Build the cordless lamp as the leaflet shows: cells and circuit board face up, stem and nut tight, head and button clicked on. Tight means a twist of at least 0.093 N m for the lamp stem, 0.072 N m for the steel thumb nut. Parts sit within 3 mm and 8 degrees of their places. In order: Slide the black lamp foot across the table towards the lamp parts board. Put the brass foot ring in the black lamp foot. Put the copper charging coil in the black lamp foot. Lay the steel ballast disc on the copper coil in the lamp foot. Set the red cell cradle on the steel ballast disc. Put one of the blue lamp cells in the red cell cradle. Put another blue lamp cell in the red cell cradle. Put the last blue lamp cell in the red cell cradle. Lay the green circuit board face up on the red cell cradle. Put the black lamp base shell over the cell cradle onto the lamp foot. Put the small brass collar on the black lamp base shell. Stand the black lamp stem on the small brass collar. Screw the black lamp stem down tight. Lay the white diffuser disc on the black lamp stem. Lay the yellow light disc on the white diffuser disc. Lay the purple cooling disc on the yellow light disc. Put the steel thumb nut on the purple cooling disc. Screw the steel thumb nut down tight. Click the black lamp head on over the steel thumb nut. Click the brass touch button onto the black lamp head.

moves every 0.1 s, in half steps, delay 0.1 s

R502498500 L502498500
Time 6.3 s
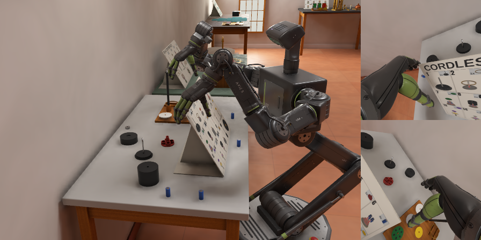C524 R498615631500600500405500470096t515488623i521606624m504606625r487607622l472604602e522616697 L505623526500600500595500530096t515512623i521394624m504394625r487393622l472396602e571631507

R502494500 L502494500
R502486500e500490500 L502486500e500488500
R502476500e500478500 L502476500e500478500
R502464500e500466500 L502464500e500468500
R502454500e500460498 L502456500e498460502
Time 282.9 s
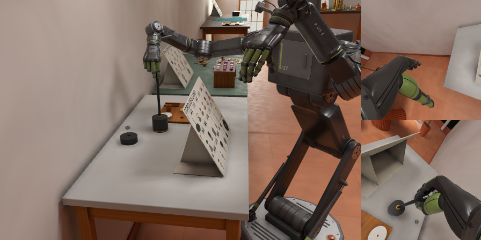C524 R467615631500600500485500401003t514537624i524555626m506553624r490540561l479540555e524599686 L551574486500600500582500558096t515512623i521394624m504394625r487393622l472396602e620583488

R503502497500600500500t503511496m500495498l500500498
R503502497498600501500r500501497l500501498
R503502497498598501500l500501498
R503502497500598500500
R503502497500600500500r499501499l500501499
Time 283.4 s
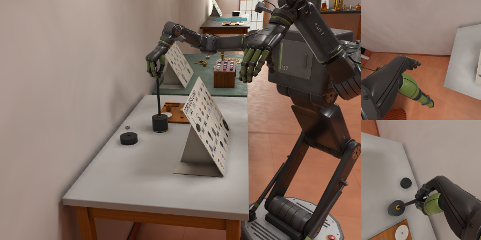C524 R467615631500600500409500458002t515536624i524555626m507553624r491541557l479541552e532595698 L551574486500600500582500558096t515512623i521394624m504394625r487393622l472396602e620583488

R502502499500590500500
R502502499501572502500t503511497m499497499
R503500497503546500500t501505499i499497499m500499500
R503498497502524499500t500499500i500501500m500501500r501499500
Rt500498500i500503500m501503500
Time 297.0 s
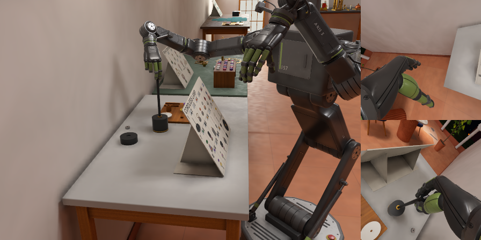C524 R467615631500600500522500402007t515536625i524558626m506558625r490540566l479539560e521597679 L551574486500600500582500558096t515512623i521394624m504394625r487393622l472396602e620583488

Ri500499499m500495500
R503498497500512500500t500506498i499498499m500499499
R503500500500534500500t501512496i499496498m500498498r500500498l500500498e515502534
R503502500500560500500t501516495i499494498m499498498r500500497
R504502502500582500500t502512496l501500497
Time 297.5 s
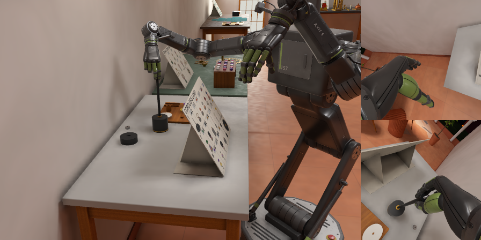C524 R467615631500600500505500400004t514537625i524556626m507555625r490540565l479539559e522597682 L551574486500600500582500558096t515512623i521394624m504394625r487393622l472396602e620583488

R503500500500594500500t503512496m500496498r500500497
R503500497500598500500t504513496i498493498m500495498r500500497l501501497
R503500497501598502500
R503500497500598503500i498492497r500500497l500500498
R502502499498600501500l500500498
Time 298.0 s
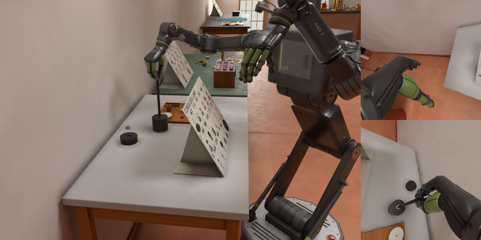C524 R467615631500600501427501431002t513538624i524555626m506554625r490540561l479540555e532595698 L551574486500600500582500558096t515512623i521394624m504394625r487393622l472396602e620583488

R502502499500600500500i498493497r500501497l500500498
R502500499500592500500
R500500500500578500500t506514496r500501498l500501498
R500498500502556499500t503508498i499496499m500498499r500500499l500500499
R503496500502530499500t500501500i500499500m500499500r500499501l500500501
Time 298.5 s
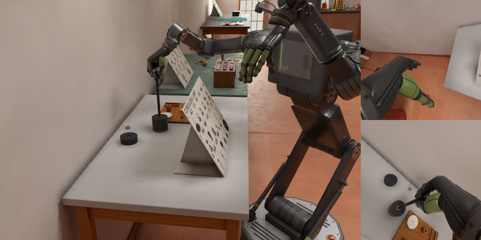C524 R467615631499600499400499505002t513538624i524555625m506554625r490541557l479541552e528597692 L551574486500600500582500558096t515512623i521394624m504394625r487393622l472396602e620583488

Rt500498500i500502500m500502500
R504496502t500496500i500504500m500504500r500500501
Rt501491500i500509500m500510500r500500502l500500501
R502496499501502502500t502490499i500510500m500510500l500500503
Rt502493499i499507500
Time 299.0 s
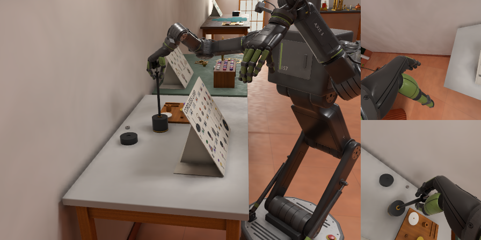C524 R467615631500600500401500513015t513531625i525561626m506562625r490540559l478540554e526598689 L551574486500600500582500558096t515512623i521394624m504394625r487393622l472396602e620583488

R504498499500500500500t502497500r500500502l500500503
R504498499500490500500t501500500
R503498500500452500500r500500502l500500502
R503498500502416499500t500501500r500500502
R504496502500400500500r500500502
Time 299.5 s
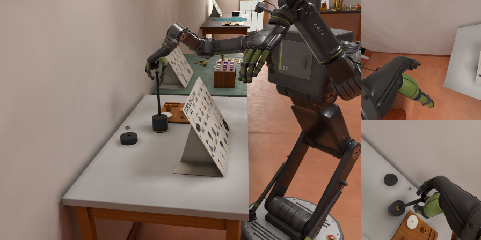C524 R467615630500600500400500490025t515527624i524566626m506566625r490540562l478540558e528598692 L551574486500600500582500558096t515512623i521394624m504394625r487393622l472396602e620583488

R504496502497396500500r500500502
R501494502497394500500r500500502l501499501
R500496500498396501500r500500502
R502498499498396501500
R502496499498396501500
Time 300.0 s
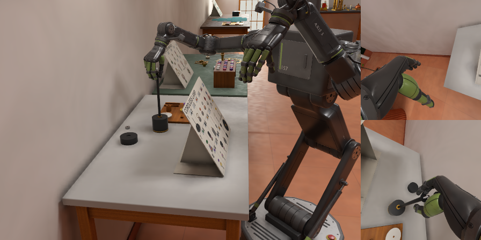C524 R467616631501600500459500409024t515527624i524566626m506566625r490540566l479539559e529597694 L551574486500600500582500558096t515512623i521394624m504394625r487393622l472396602e620583488

R503496497498396501500
R504496499500404500500t500505500i500495500m500496500
R504496499500442500500
R504496499501480502500i500494500m500496500
Rt500504500i500494500m500496500
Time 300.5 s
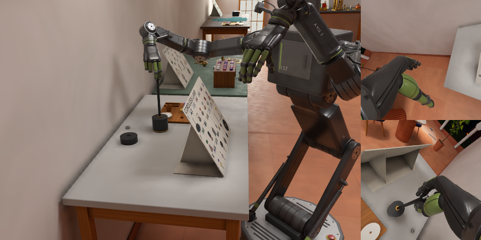C524 R467615631501600499521499402016t515531624i524562626m506563625r490540566l479539559e521597679 L551574486500600500582500558096t515512623i521394624m504394625r487393622l472396602e620583488

Rt500504500i500494500m500496500
Rt500504500i500494500m500496500
Rt500504500i500494500m500495500
Rt500499500i500499499
R504498499500506500500t500499500m500495500
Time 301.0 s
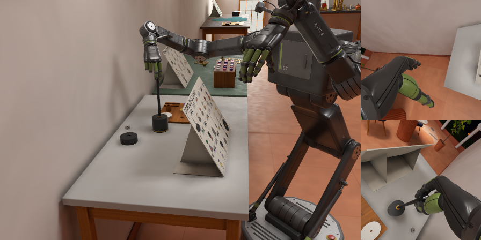C524 R467615631500600500521500402006t515535625i524555626m506557625r490540566l479539559e521597679 L551574486500600500582500558096t515512623i521394624m504394625r487393622l472396602e620583488

R503500500500526500500m500495500
R501500502500552500500t500502500m500497500e525502549
R503500503500576500500t500507498i499497499m500500499
R504500502500592500500t501512497i499494499m500498498r500500497l500500498
R506498501500598500500t502513496i498492498m500496497
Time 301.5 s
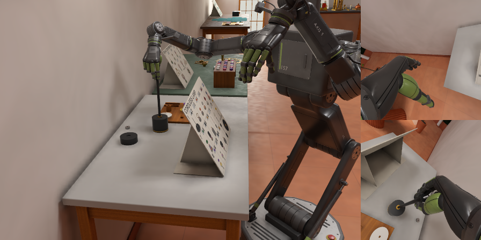C524 R467616631501600500478500402004t514536624i524556625m506554625r490540566l479539559e526597689 L551574486500600500582500558096t515512623i521394624m504394625r487393622l472396602e620583488

R504498499498598501500m500495497l501500497
R503498497500598503500t504511496i498491497m500494497r500500497
R503498497500598500500l501501498
R503498497500598500500t504512496r500500497l500500498
R503498497500596500500m499495498r500500497l500500498
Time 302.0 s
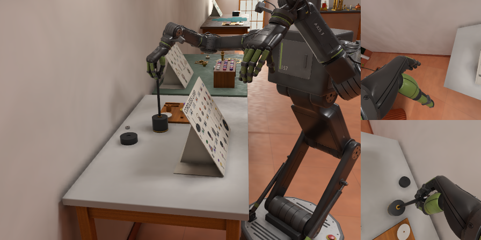C524 R467616631500600500410500457002t513536624i525554625m507553624r491540561l479540555e532594699 L551574486500600500582500558096t515512623i521394624m504394625r487393622l472396602e620583488

R502498499500582500500
R502496499500564500500t503509498i498495498m500497499
R502494499500538500500t501503500i499499500m501500500r500500501
R503494500502506499500t500499500i500501500m501502500l500500501
R503496500502452499500t500497500i500503500m500504500
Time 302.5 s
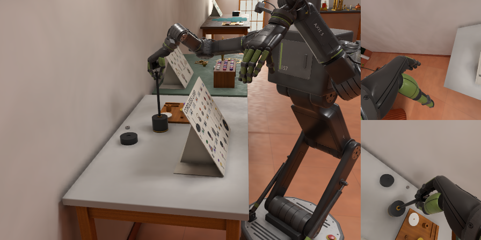C524 R467616630499600499401500512003t513536625i524555626m507553625r491540559l479540554e526598690 L551574486500600500582500558096t515512623i521394624m504394625r487393622l472396602e620583488

R504498502502408499500t500495499i500506499m500507499r500500501l500500501
R504496502500392500500t501490499i500513499m500514500r500500503l500500502
R503494500498392501500t502492500i500510500r499501503l500500503
R502496499497394500500t502497500i499505500m500506501r499501503
R502496499497396500500t501504501i499499501m499499501r499500504l500500503
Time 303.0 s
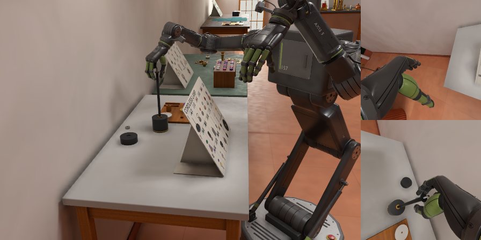C524 R467615631500600501424501435026t514526624i524567625m507567624r490540563l479540557e532594699 L551574486500600500582500558096t515512623i521394624m504394625r487393622l472396602e620583488

R503496497497424500500t500507500i499496500m500496501r500500503
R503496497498466501500t500506500i500495500m500496500
Rt500505500i500494500m500495500
Rt500504500i500495500m500495500
Rt500504500i500495500m500495500
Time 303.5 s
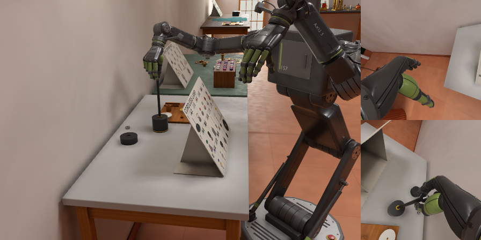C524 R467615631500600500459500409013t515533624i524561626m506561625r490540566l478540559e529596695 L551574486500600500582500558096t515512623i521394624m504394625r487393622l472396602e620583488

Rt500505500i500494500m500495500
Rt500499500i500495500m500495500
Rt500499500i500499500m500495500
R503500500500520500500m500494499
R501500502500546500500t501507498i499496499m500499499
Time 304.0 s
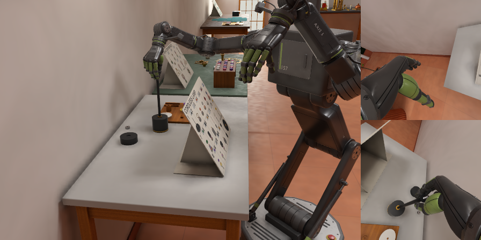C524 R467615631500600500458500409007t515533625i524556626m507554626r490540566l478540559e529596695 L551574486500600500582500558096t515512623i521394624m504394625r487393622l472396602e620583488

R504500502500570500500t501513496i499494498m499499498r500500497l501500498
R506500501500588500500t501514496i499492497
R504500499500600500500t502513496m500497498r500500497l501500497
R503500497500604500500t504513496i498491497r500500497
R500498497501596502500l501500498
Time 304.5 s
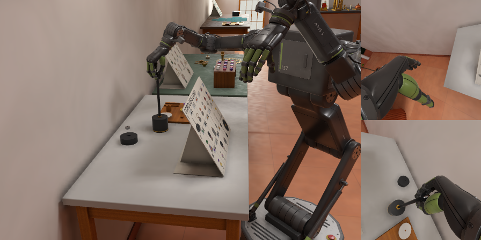C524 R467616631500600500407500462001t512538624i525555626m506553624r490540563l479540557e532594699 L551574486500600500582500558096t515512623i521394624m504394625r487393622l472396602e620583488

R500498497501580502500t506511497r500500498l500500498e468516451
R503496497500554500500t503505499i499496499m500498500l500500499
R504494499500526500500t500499500i500501500m500501500r500500501l500500501
Rt500498500i500503500m500502500
R503494500502502499500t500496500i500505500m500505500
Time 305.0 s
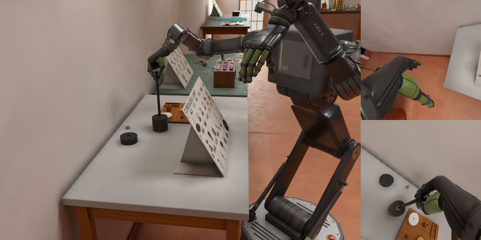C524 R467616631499600500401499513004t511536624i525555626m507554624r490540561l479540555e526597690 L551574486500600500582500558096t515512623i521394624m504394625r487393622l472396602e620583488

Rt502491500i500513500m500512500r500500502l500500502
Rt503490500i499510500r500500502
Rt503494500i499506500m500507501r500500502
Rt502499500m500503501r500500502l500500502
R504498499500496500500
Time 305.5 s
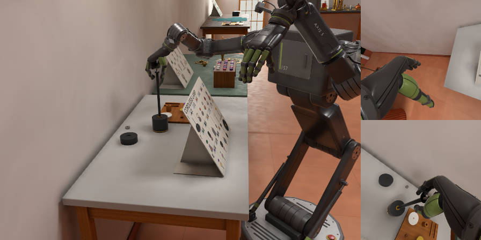C524 R467615631500600500401500514025t514526624i524567626m507566625r490540564l479540558e526598689 L551574486500600500582500558096t515512623i521394624m504394625r487393622l472396602e620583488

R504498499500460500500r500500502
R503498500500416500500
R503496503498394501500
R503496503497394500500
R503496500497398500500
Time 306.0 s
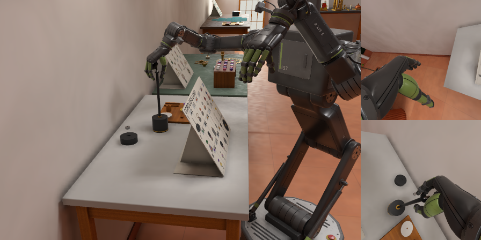C524 R467616631500600501410501455024t515527624i524567626m507566625r490540566l478540559e531594698 L551574486500600500582500558096t515512623i521394624m504394625r487393622l472396602e620583488

R502496499498398501500
R500496497498410501500t500504500i500493499m500495500
R502496499498446501500
Rt500504500i500494500m500495500
R506496501t500504500i499496500m500495500
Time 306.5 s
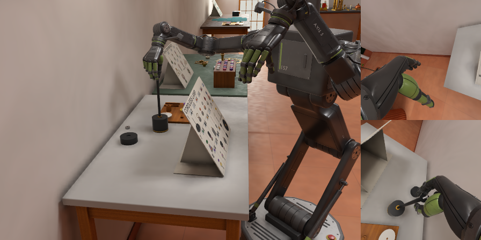C524 R467615631500600500461500408016t515530624i524561625m507562625r490540566l478540559e529596695 L551574486500600500582500558096t515512623i521394624m504394625r487393622l472396602e620583488

Ri500495500m500495500
Rt500504500i500494500m500495500
Rt500504500i500495500m500495500
Rt500504500i499500500m500495500
R503498500500506500500t500499500m500495500
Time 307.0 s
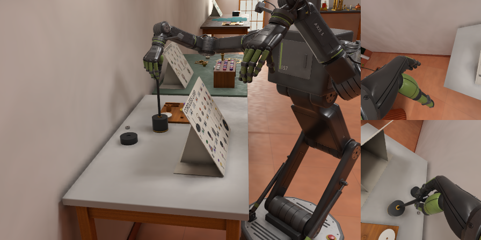C524 R467615631500600500461500408006t515534625i524555626m507555626r490540566l478540559e529596695 L551574486500600500582500558096t515512623i521394624m504394625r487393622l472396602e620583488

R503500500500524500500t501506498i499495498m499498498r500500499
R503500500500546500500t501512496i499491497m499496497r500500497l500500498
R503500500500564500500t501514495i499491497l501500497
R504498499500576500500r500500497
R504498499500582500500t503515495i497491497m500496498r500500497l501501498
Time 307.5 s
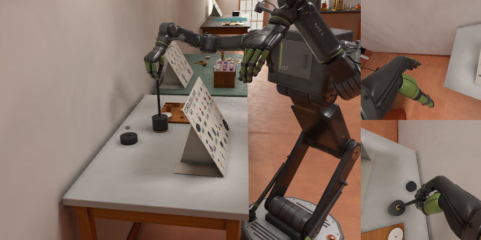C524 R467616631500600500430500429002t513536624i525554625m506552624r490540563l479540557e532594699 L551574486500600500582500558096t515512623i521394624m504394625r487393622l472396602e620583488

R502498499500582500500t504515495i497490497m500495498r500500497l500500498
R502498499500582500500t505516494i497489496m500495497r500500497l500500498
R503500497500578500500r500500497l500500498
R504498499501568502500t506517494l500501498
R503498500501550502500t504511497i498494498m500497499l500500499
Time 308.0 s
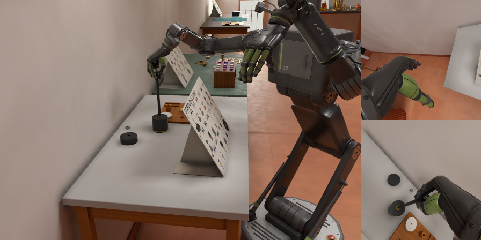C524 R467616631500600499400500494001t512537623i525553626m506552624r491540559l479540554e529596695 L551574486500600500582500558096t515512623i521394624m504394625r487393622l472396602e620583488

R502496499502528499500t501502500i499499500m500499500r500500501l500500501
R502496499500512497500t500498500i500502500m500501500
Rt500497500i500504500m500503500
Rt501494500i500509500m500509500r500500501l500499501
Rt502490500i499513499m500515500r500500502l500500502
